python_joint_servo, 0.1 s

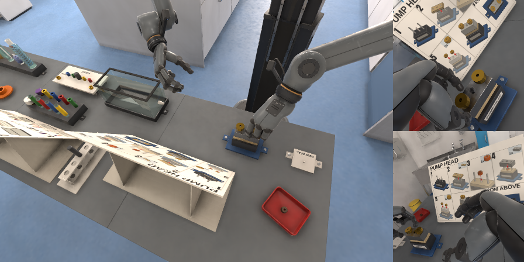R joints 34 67 -94 97 50 26 69, 434 -154 971, -17 82 -55, 98 19 -1, 62, tips 17 7 124, 27 86 124, 6 86 124, -13 40 66. L joints 7 42 -63 98 -11 -43 70, 433 130 889, -1 0 -100, -98 20 1, 25, tips 17 -18 123, 26 -75 125, 6 -44 75, -13 -40 67. Torso joints 910. Base. Camera 783 196 1420, -39 -37 -85, -58 81 -8
right.servo_j([0.585, 1.165, -1.643, 1.698, 0.876, 0.446, 1.199])
right.gripper.move(0.062)
right.move_thumb(0.017, 0.007, 0.124)
right.move_index(0.027, 0.086, 0.124)
right.move_middle(0.006, 0.086, 0.124)
right.move_ring(-0.013, 0.040, 0.066)
left.servo_j([0.126, 0.741, -1.104, 1.702, -0.191, -0.756, 1.219])
left.gripper.move(0.025)
left.move_thumb(0.017, -0.018, 0.123)
left.move_index(0.026, -0.075, 0.125)
left.move_middle(0.006, -0.044, 0.075)
left.move_ring(-0.013, -0.040, 0.067)
torso.move(0.910)
base.move(0.000, 0.000, 0.000)

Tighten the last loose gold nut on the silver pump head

right.servo_j([0.586, 1.163, -1.645, 1.694, 0.875, 0.448, 1.201])
right.move_thumb(0.017, 0.008, 0.124)
right.move_ring(-0.013, 0.040, 0.067)
left.servo_j([0.026, 0.555, -0.997, 1.654, -0.353, -1.028, 1.457])
left.gripper.move(0.022)
left.move_thumb(0.017, -0.021, 0.124)
left.move_index(0.026, -0.071, 0.125)
